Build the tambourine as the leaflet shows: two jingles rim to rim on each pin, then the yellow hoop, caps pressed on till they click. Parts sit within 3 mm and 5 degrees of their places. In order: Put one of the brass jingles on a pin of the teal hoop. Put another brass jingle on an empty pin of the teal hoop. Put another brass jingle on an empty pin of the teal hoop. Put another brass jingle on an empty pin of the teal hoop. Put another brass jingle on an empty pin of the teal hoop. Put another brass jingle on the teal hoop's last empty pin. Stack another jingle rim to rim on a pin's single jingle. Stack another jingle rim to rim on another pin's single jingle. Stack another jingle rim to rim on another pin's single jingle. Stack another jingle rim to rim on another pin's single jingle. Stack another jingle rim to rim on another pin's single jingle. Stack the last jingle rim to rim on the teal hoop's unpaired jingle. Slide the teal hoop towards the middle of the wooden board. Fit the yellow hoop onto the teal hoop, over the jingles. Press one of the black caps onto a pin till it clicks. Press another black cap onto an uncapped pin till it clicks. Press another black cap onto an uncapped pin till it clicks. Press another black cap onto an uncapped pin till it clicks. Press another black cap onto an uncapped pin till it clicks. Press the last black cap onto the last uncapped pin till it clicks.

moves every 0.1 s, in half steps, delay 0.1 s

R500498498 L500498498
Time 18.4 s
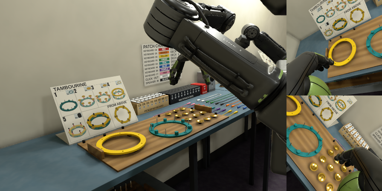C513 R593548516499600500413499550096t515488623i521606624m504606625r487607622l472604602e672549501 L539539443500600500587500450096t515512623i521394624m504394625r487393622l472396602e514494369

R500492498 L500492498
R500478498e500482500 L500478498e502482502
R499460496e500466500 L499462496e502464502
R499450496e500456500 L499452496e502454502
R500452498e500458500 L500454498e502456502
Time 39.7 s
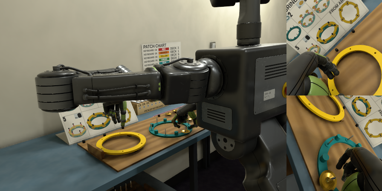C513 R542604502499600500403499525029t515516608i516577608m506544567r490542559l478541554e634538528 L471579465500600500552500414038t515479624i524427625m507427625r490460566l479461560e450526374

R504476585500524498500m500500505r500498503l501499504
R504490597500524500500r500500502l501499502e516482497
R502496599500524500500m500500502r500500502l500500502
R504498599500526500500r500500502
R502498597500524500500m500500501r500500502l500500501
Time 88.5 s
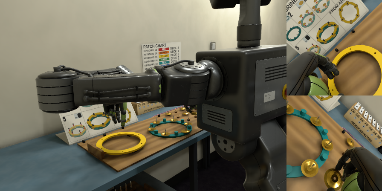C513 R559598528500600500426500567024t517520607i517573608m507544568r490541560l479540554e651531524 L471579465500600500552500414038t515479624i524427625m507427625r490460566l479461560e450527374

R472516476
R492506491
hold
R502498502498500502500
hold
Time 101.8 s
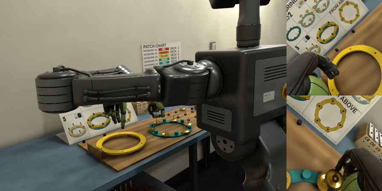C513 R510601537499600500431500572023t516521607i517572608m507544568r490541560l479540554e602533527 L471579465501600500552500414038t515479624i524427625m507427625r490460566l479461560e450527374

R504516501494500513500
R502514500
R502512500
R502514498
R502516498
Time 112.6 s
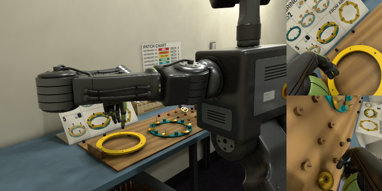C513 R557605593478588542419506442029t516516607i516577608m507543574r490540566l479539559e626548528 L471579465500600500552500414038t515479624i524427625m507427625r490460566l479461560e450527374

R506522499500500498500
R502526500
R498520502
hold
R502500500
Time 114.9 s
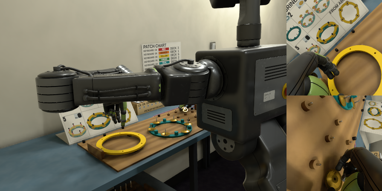C513 R557610593478588541419507442023t517520607i517572607m507543569r491540562l479539556e622550527 L471579465500600500552500414038t515479624i524427625m507427625r490460566l479461560e450527374

Ri499504500
Ri499503500m500500502r500500502l500500502
Rm500500503
Rm500500503
Rm500500503r500500502l500500502
Rt500501500
R502496498502498500500
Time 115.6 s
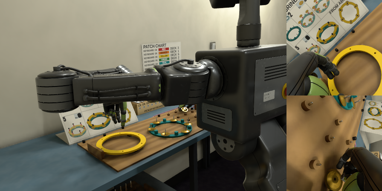C513 R557610593478588541419507442030t516516607i516577608m507543574r491540565l478539559e622550527 L471579465500600500552500414038t515479624i524427625m507427625r490460566l479461560e450527374

R502496498503488495500
R502496498507476491500
R502496498508470487500
R502496498508470485500
R502496498506474487500
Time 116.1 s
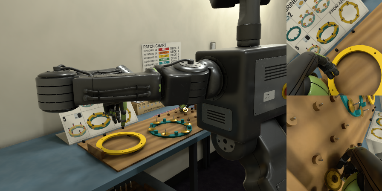C513 R558610593478588542431516430029t516517607i516577608m507543574r491540565l478539560e616549528 L471579465500600500552500414038t515479624i524427625m507427625r490460566l479461560e450527374

R502498498504478489500
R501498494505482491500e406486481
R501496492503488495500
hold
hold
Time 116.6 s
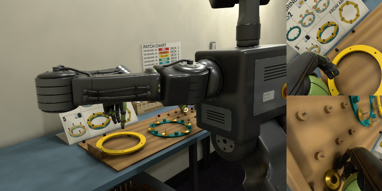C513 R557610593477588542445523420029t516517607i516577608m507543574r491540565l478539560e597545525 L471579465501600500552500414038t515479624i524427625m507427625r490460566l479461560e450527374

hold
hold
Rt501506499i501495500
hold
Ri501495500
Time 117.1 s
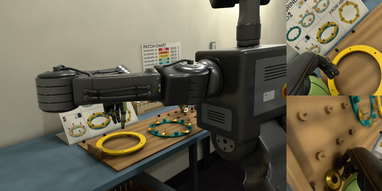C513 R557610593477588542445523420025t516519607i516575608m507543574r491540565l478539560e598545525 L471579465500600500552500414038t515479624i524427625m507427625r490460566l479461560e450527374

Ri500495500
Ri499500500
hold
Rt500497500i500499499
Rt500501500i501494499m500500498r499500499l501500499
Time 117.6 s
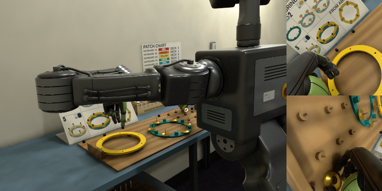C513 R557610593477588542445523420020t517523606i517572608m507543574r491540565l478539560e598545525 L471579465500600500552500414038t515479624i524427625m507427625r490460566l479461560e450527374

Rt500503499i501492498m500500497r500500497l501500497
Rt500501500i500500501m499500500r500500501l501500500
Rt500502500i500499500m499500500r500500501
Rt501504500i500498500m500500498r500501499l500500499
Rt501505500r500500497
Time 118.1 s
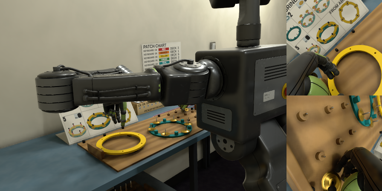C513 R557610593477588542445523420017t516524606i517567607m506543573r490540565l479539559e598545525 L471579465500600500552500414038t515479624i524427625m507427625r490460566l479461560e450527374

Rm501500497
Rt500499501i500503501m500500503r500500502l500500502
Rt500498501i499504501m500500504r500500502l500500502
Rt500497501i500504501
Ri500502500r500500502l500500501
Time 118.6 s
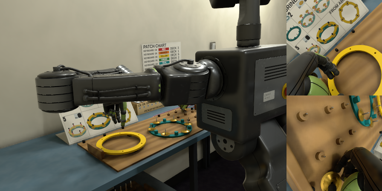C513 R558610593477588542445523420015t517526606i517568608m506543573r490540565l479539559e598545525 L471579465500600500552500414038t515479624i524427625m507427625r490460566l479461560e450527374

hold
Rt499491501i499508500
R504496497t498487501i499509500e532502509
R505494495t498490500i499507500e553506516
R507490495t499497500e550500510
R507486495t500502499e537502506
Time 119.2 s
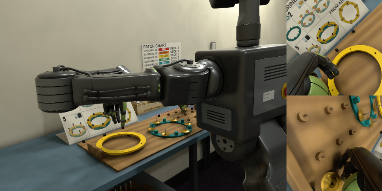C513 R558609593477588541445523420032t515514608i516577608m506543574r490540566l479539560e604546526 L471579465501600500552500414038t515479624i524427625m507427625r490460566l479461560e450527374

R509484492e535498506
R509480492
R509478492
R507482493
R505490495
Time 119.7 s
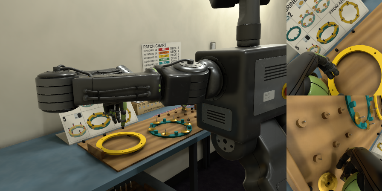C513 R560605592478588542445524420029t516516607i516577608m506543574r490540566l479539560e614545528 L471579465500600500552500414038t515479624i524427625m507427625r490460566l479461560e450527374

hold
hold
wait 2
R503496495 L500498498 B500498502
R505496493500502500500 L498498498500502500500 B500496503
R507498493 L498498500 B501495505
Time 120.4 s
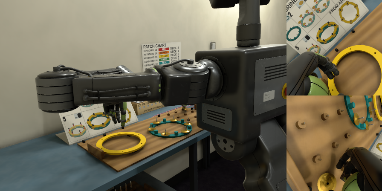C513 R560604591477588541445523420029t516516607i516577608m506543574r490540566l479539560e616544529 L471579464500600500552500414038t515479624i524427625m507427625r490460566l479461560e451527374

R509500492500502500500 L498496502500502500500 B501493506
R509500492500504500500 L494498503500504500500 B501492508
R508498489500504500500 L492498501 B501490509
R510498488500504500500 L492498499500504502500 B501489510
R510498486500504500500 L490496502500504500500 B502488511
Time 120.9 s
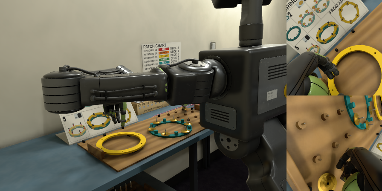C513 R560604591478588542444524420029t516516607i516577608m506543574r490540566l479539560e623545532 L471579465501600500552500414038t515479624i524427625m507427625r490460566l479461560e455527372

R512498486500506500500 L490496502500506500500 B502487512
R512498486500506502500 L488498502500506500500 B502486513
R512498484500504502500 L488498502500506500500 B502485514
R514498484500506500500 L488498502500506500500 B502484515
R513498482500506500500 L486498502500506500500 B502484515
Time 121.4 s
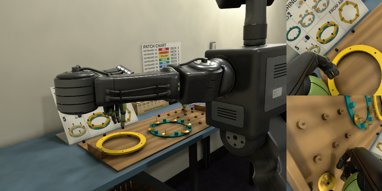C513 R560604591477588542444524420029t516516607i516577608m506543574r490540566l479539560e631545539 L471579465501600500551499414038t515479624i524427625m507427625r490460566l479461560e463527370

R514498484500506500500 L486498502500506502500 B502484515
R511498482500506500500 L486498502502506502500 B502483515
R511498482500506500500 L486498502500506500500 B502483515
R514498484500506500500 L486498502500506500500 B502484515
R514498486500506500500 L488496502500506500500 B502485515
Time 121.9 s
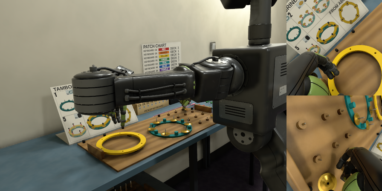C513 R560604591478588542444524420029t516516607i516577608m506543574r490540566l479539560e639545547 L471579465500600500551500414038t515479624i524427625m507427625r490460566l479461560e473528368

R511498482500504500500 L486498500500504500500 B502485514
R509498482500504500500 L488498500500504500500 B502485513
R510498486500506500500 L490498502500506500500 B501486513
R510498488 L490498502 B501487512
R510498486500504502500 L490498500502504500500 B502488511
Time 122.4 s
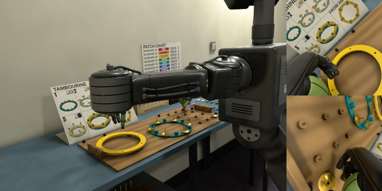C513 R560604591478588542444524420029t516516607i516577608m506543574r490540566l479539560e644545554 L471579465501600500551499414038t515479624i524427625m507427625r490460566l479461560e482528368

R508498489500504502500 L492498501502504500500 B502490510
R507498491500504500500 L492498501500504500500 B501491508
R505496491 L494498499 B500493507
R505496491500502500500 L496498499500502502500 B501494505
R505496493 L498498498 B501496504
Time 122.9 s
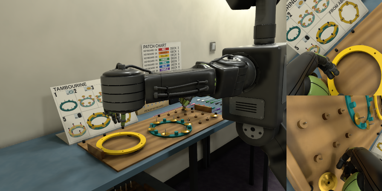C513 R560605591477588542445524420029t516516607i516577608m506543574r490540566l479539560e647544559 L471579465501600500552499414038t515479624i524427625m507427625r490460566l479461560e488528368

B500497502
hold
hold
hold
L500498498
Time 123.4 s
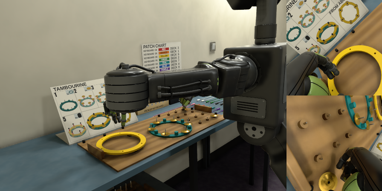C513 R560604592477588542445524420029t516516607i516577608m506543574r490540566l479539560e648544561 L471579465500600500552500414038t515479624i524427625m507427625r490460566l479461560e489528368

hold
hold
hold
R501502504491494508500
R501508508482490513500
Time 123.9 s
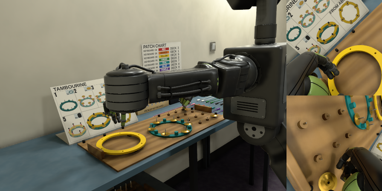C513 R560604591477588541445523420029t516516607i516577608m506543574r490540566l479539560e648544561 L471579465500600500552500414038t515479624i524427625m507427625r490460566l479461560e489528368

R502512510480488515500
R500510510480488515500
R497510509481488517500
R497510507479488518500
R497512505480488515500
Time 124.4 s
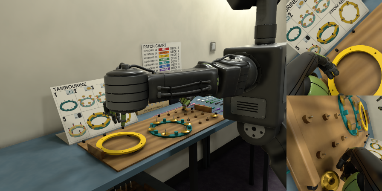C513 R559608594460589520453499412029t516516607i516577608m506543574r490540566l479539560e643550560 L471579465500600500552500414038t515479624i524427625m507427625r490460566l479461560e489528368

R497510505482488515500
R498506502489492510500
hold
R502498498500500500500
hold
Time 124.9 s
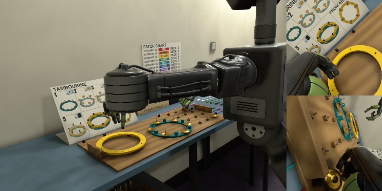C513 R558610594451587508460486409029t516516607i516577608m506543574r490540566l479539560e634555559 L471579465500600500552500414038t515479624i524427625m507427625r490460566l479461560e489528368

hold
hold
R502498502t501505500i500495500
hold
Ri501495500
Rt501503500i501495500
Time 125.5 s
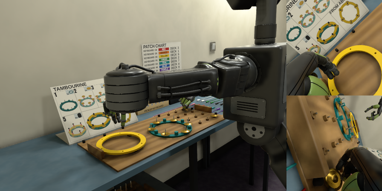C513 R558610594451587508460486410024t516520607i516573608m506543574r490540566l479539560e634555559 L471579465500600500552500414038t515479624i524427625m507427625r490460566l479461560e489528368

Rt499500499i500498499r500500499
R504498499t499502499i500496499m500500498r500500498l500500498
Ri500497498m500500497r500500497
Rt501504499i501496499m500500497r500500497l501500497
Rt501505499i501495499m500500497r500500497
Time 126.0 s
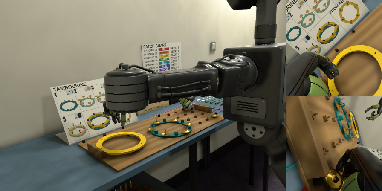C513 R558610594451587508460486410023t516520607i517572608m506543572r491540564l478539558e634555559 L471579465500600500552500414038t515479624i524427625m507427625r490460566l479461560e489528368

Rm500500497r500500497l501501498
hold
hold
R502494498m500500498r499501499l500501499
R502490498
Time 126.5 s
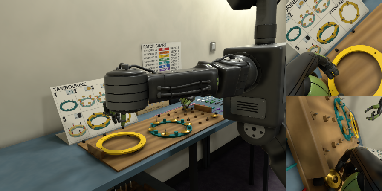C513 R558610594451587508460486410023t517520607i517572608m506543569r491540561l479540555e634555559 L471579465500600500552500414038t515479624i524427625m507427625r490460566l479461560e489528368

R502484500
R502480500
R502476498
R499470494500502498500
R484458474497506494500
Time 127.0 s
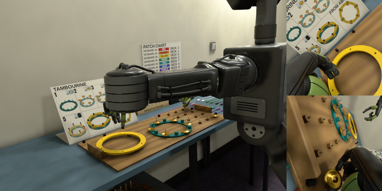C513 R559605594451587508460486410023t517520607i517572608m506543567r490541560l479541555e636553559 L471579465500600500552500414038t515479624i524427625m507427625r490460566l479461560e489528368

R466450453494512491500e521474507
R450464429494516487500e515478506
R441484414493518485500e503486504
R437496409492520487500
R437496409492520487500
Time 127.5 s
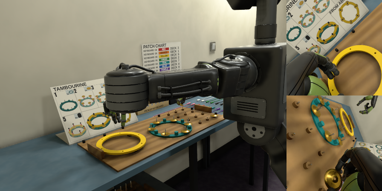C513 R547598578462592509447486416023t517520607i517572608m506543567r490541560l479541555e640548561 L471579465500600500552500414038t515479624i524427625m507427625r490460566l479461560e489528368

R437496409494518487500
R437496409494518487500e460488501
R437496409492520485500e447482500
R437496411492520485500e441482497
R437498411494520487500e432486493
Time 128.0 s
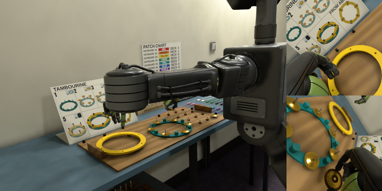C513 R530598553477597508431489428023t517520607i517572608m506543567r490541560l479541555e630546561 L471579465500600500552500414038t515479624i524427625m507427625r490460566l479461560e489528368

R437496411494518487500e429478489
R439496409492518487500
R439496411492520487500
R437496411494520487500
R439498415494520487500
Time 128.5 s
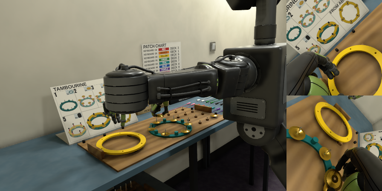C513 R512598529491600504419495442023t517520607i517572608m506543567r490541560l479541555e610541557 L471579465500600500552500414038t515479624i524427625m507427625r490460566l479461560e489528368

R449510425494518487500e427492461
R460518444494514491500e442498465
R481512469e466500479
R496504490
hold
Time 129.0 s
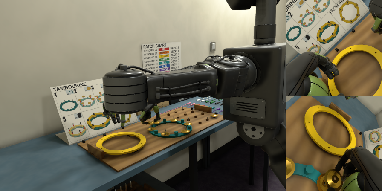C513 R502601514500600500412500452023t517520607i517572608m506543567r490541560l479541555e593539549 L471579465500600500552500414038t515479624i524427625m507427625r490460566l479461560e489528368

R504498501500500500500
hold
hold
R502504500
R502512500
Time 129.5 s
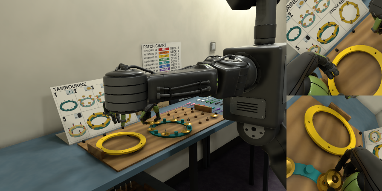C513 R502601514500600500412500452023t517520607i517572608m506543567r490541560l479541555e593539548 L471579465500600500552500414038t515479624i524427625m507427625r490460566l479461560e489528368

R504514499
R502512500
R502512502
R502514500
R504516499
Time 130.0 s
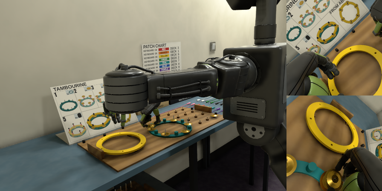C513 R502605514500600500412500452023t517520607i517572608m506543567r490541560l479541555e593541548 L471579465500600500552500414038t515479624i524427625m507427625r490460566l479461560e489528368

R504514499
R502512500
R502508500
hold
hold
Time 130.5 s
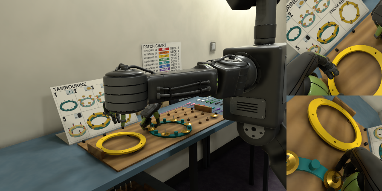C513 R502609514500600500412500452023t517520607i517572608m506543567r490541560l479541555e592544547 L471579465500600500552500414038t515479624i524427625m507427625r490460566l479461560e489528368

hold
hold
hold
R504498501
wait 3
Rt500502499i500498499
R502496500t500501500i500499500
R502486500t500498500i500502500
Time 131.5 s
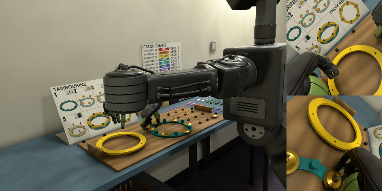C513 R502609515500600500412500452023t517520607i517572608m506543567r490541560l479541555e593544548 L471579465500600500552500414038t515479624i524427625m507427625r490460566l479461560e489528368

R506474501500502500500t499495500i500504500
R521454507500506500500i500505500
R541440518500510500500e539452530
R568452529500514502500t500499500
R587476536500516500500
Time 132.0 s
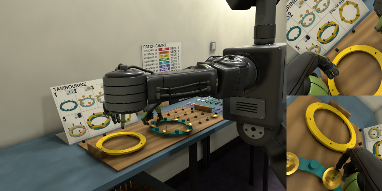C513 R506600516500600500410500455030t516516607i517578609m506543567r490541560l479541555e597537551 L471579465500600500552500414038t515479624i524427625m507427625r490460566l479461560e489528368

R596492539498516500500i499500499
R598496541498516500500
R600500542500516498500i500498499e595490525
R598498541500514498500m500500503r500500502l500500502e596484519
R596498539500514498500m500500505r500499503
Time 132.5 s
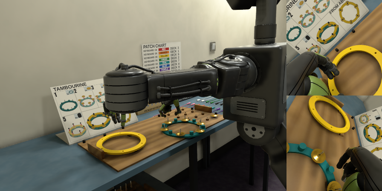C513 R531597527500600500405500470030t516516607i516578608m506543567r490541560l479541555e623533561 L471579465500600500552500414038t515479624i524427625m507427625r490460566l479461560e489528368

R596500539500516498500m500500506
R598498541500516500500r500499503l500500502
R598500541500514500500r500500502
R598500541500514498500m500500501r500500502
R598500539500516498500r500500502l500499501
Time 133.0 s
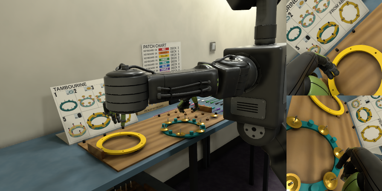C513 R556597538499600500401499483030t516516607i516578608m506543573r490540564l478541558e651532561 L471579465500600500552500414038t515479624i524427625m507427625r490460566l479461560e489528368

R598498539500516498500e604496465
R598500539500514500500e600496455
R596506539500514500500
R589516536500516498500l501499501
R565536524500514498500
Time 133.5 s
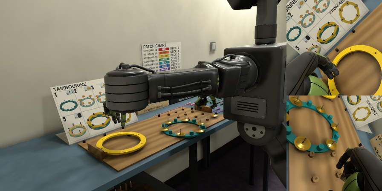C513 R582598549499600500400499498030t516516607i516578608m506543574r490540566l478540559e680532550 L471579465500600500552500414038t515479624i524427625m507427625r490460566l479461560e489528368

R537548514500510500500
R515534506
R504512501
hold
hold
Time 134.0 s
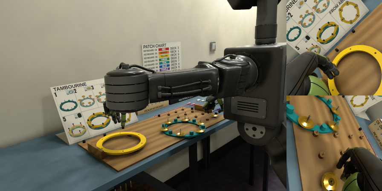C513 R592606552500600500400500505030t516516607i516578608m506543574r490540566l479539560e687533545 L471579465500600500552500414038t515479624i524427625m507427625r490460566l479461560e489528368

hold
hold
R500498500
R498498500
hold
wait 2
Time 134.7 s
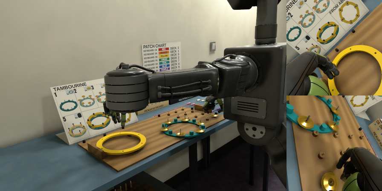C513 R592606552500600500400500505030t516516607i516578608m506543574r490540566l479539560e686533546 L471579465500600500552500414038t515479624i524427625m507427625r490460566l479461560e489528368

R504514501
R507526503
R506520501
hold
hold
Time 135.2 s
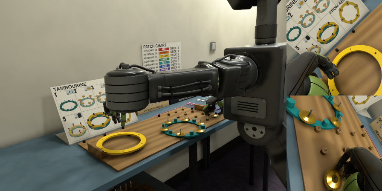C513 R592610553500600500400500505030t516516607i516578608m506543574r490540566l479539560e686534546 L471579465500600500552500414038t515479624i524427625m507427625r490460566l479461560e489528368

R500498500
Rt500504500i500495500
Rt500505499
Ri500495500
Rt501504500i501495500
Rt500499500i500499500
Rt500501500i500497499m500500499r500501499l500500499
